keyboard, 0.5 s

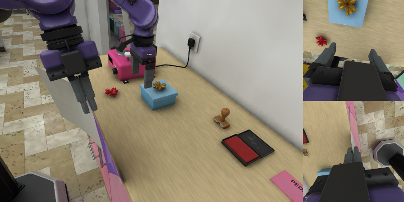R -114 261 319, 26 94 -21, -88 14 -46, 6. L -12 355 607, 0 100 0, 47 0 -88, 94. Camera 517, 4 60 80, 100 -7 0

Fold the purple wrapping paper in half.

R> x5
